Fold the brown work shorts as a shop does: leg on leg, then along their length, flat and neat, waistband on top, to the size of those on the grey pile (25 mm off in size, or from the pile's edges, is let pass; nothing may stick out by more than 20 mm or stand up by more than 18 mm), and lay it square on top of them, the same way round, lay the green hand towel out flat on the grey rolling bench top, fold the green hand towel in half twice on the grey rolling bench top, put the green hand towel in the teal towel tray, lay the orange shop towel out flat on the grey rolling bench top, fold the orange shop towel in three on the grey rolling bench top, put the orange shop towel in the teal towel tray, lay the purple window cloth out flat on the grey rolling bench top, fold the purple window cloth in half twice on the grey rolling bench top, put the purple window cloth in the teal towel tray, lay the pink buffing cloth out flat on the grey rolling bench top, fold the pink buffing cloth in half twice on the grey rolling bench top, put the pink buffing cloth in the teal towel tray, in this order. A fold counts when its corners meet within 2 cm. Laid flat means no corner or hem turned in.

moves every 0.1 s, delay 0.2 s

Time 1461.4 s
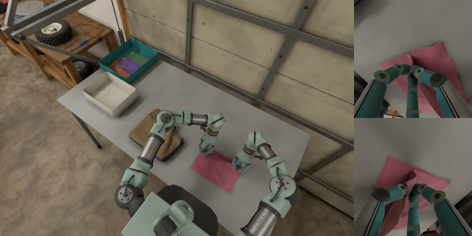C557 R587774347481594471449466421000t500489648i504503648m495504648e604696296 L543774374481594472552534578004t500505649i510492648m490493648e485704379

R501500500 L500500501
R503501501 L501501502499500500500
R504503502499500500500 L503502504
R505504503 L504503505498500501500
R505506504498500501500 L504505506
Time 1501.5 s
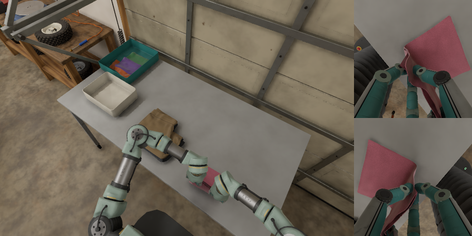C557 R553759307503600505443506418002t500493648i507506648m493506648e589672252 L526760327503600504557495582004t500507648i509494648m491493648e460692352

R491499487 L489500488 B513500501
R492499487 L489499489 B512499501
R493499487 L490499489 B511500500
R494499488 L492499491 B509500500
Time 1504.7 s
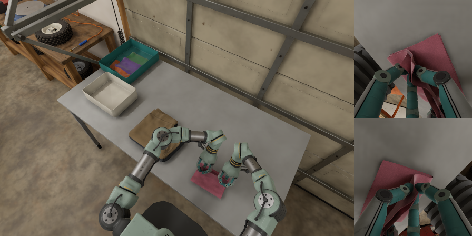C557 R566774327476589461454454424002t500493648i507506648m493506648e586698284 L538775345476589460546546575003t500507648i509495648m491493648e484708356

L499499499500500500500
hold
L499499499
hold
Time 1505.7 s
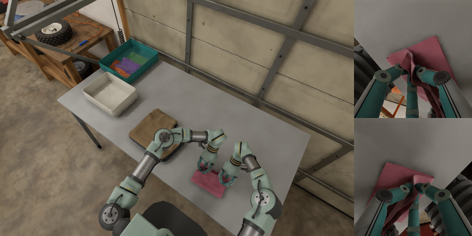C557 R566775328475588459454453425002t500493648i507506648m493506648e584700285 L539775345475588459546548575003t500507648i509495648m492493648e486709355

R504505504497500502500 L504506504497499502500
R504505505 L503505505498500502500
R503505505498500501500e487520511 L502503505499500501500
R502504504 L502502503
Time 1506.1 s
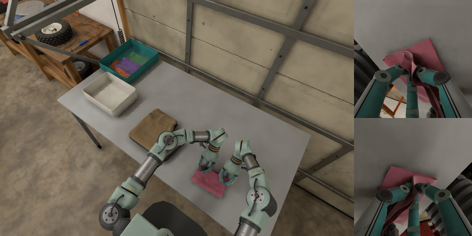C557 R568777330473586456456449427002t500493648i507506648m493506648e581705289 L541778347473586456544552574003t500507648i509494648m492493648e490712353

R501502502 L501502502499500500500
hold
hold
hold
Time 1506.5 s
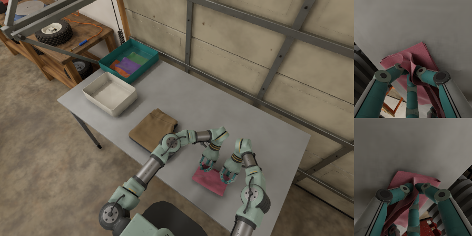C557 R569779332472585455456447427002t500493648i507506648m493506648e578709291 L542779349473585455544553573003t500507648i509494648m492493648e493713351

hold
hold
hold
R499499497 L497499499
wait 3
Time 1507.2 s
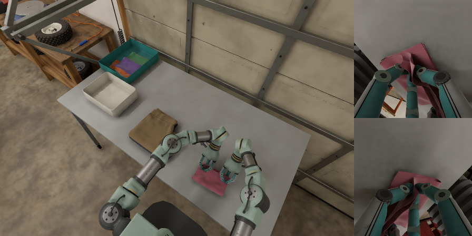C557 R569779332473585455456447427002t500493648i507506648m493506648e578709291 L541779349473585454544553573003t500507648i509494648m492493648e492713351

Ri488490492m513491492 L498498498501500500500t500489494m514511491
R499499497501500499500t500506496i494494494m507494494 L497498498t500495496i492505494m508507494
R499498497t500493498i505501497m495501497 L496498498502500499500t500508498i503498497m496500497
R499497497502500499500t500484499i513505499m487505499 L496498498502500499500t500516499i511494498m488495498
R499496497502500499500t500483499i514506500m486506500 L496497498502501499500t500517500i512493500m487494500
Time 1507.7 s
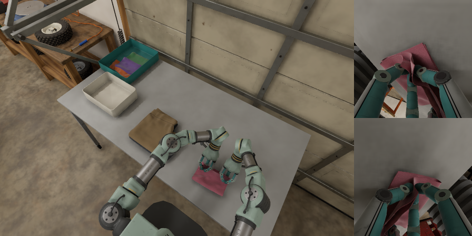C557 R569779332473585456456448427003t500491647i508506646m492506646e579708290 L541779349473585455544552573005t500509647i510495647m491494647e491713352

R498496497502500499500t500488500 L497497498502501499500
Rt500496500m495503501 Lt500504500i504497501
Ri501501500 Lm499499500
Lt500499500
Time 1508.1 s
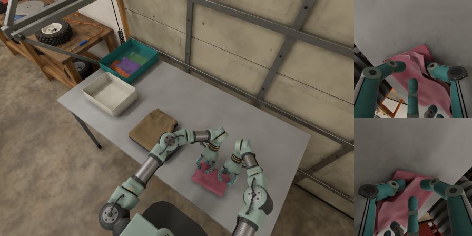C557 R569778332474587457455450426033t500475646i521512646m479512646e581706289 L540779349474587458545550574033t500525647i521488647m479488647e489711353

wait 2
R500499499501500499500 L500498499
R501498501502500499500 L501498501501500499500
R502497503503500498500 L503499504503499498500
R503497505504500498500 L504499506504499497500
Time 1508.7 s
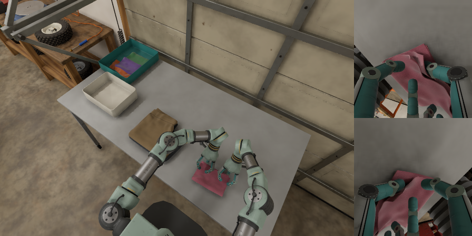C557 R569778332475587458455451425033t500475647i521512646m479512647e581706289 L541778349474587458545550574032t500524646i521488647m479488647e490711353

R504498507504500497500 L505498508505500497500
R505499507505500497500 L506497509505500497500
R505498508505500497500 L506496509505500497500
R506498508506501496500 L505496509505500496500
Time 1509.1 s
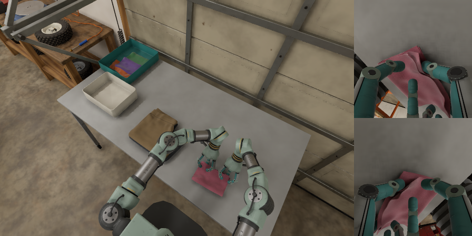C557 R571778335477590462454455423033t500475647i521512646m479512647e581705289 L543778352477590462546545577032t500524646i521488647m479488647e490711353

R506497509506501496500 L505495509507500496500
R506496508507500495500 L505495509508500495500
R506493508508500495500 L505493508509500495500
R506489508509500494500 L504491507509500494500
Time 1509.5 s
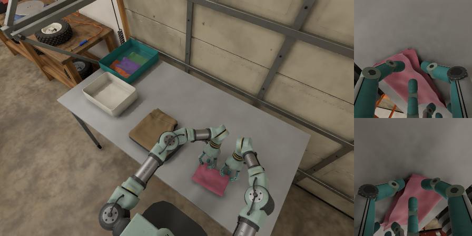C557 R574778339481593470451464420033t500475647i521512646m479512647e581704288 L545777356481594470548535580032t500524646i521488647m479488647e490709353

R504483505511500493500e513487487 L501485505511500493500
R503476500513500492500 L497479503512500492500
R501471496514500492500 L496472501512500492500
R501471495512500493500 L496469499511500493500
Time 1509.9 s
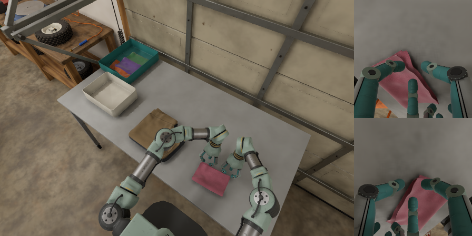C557 R576773342489598482449479417033t500475647i521512646m479512647e586698283 L547773359489598483551520584032t500524646i521488647m479488647e484704356

R500476496508500495500 L497473499508500494500
R500481497505500497500 L497480500506500496500
R500489499503500498500 L499489501
hold
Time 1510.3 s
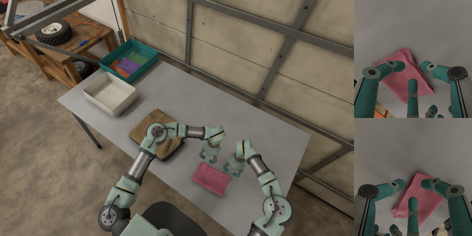C557 R576764341497600494448493415033t500475647i521512646m479512647e591690277 L546764360497600494552506585032t500524646i521488647m479488647e477697357

R500498499
L499498498
hold
hold
hold
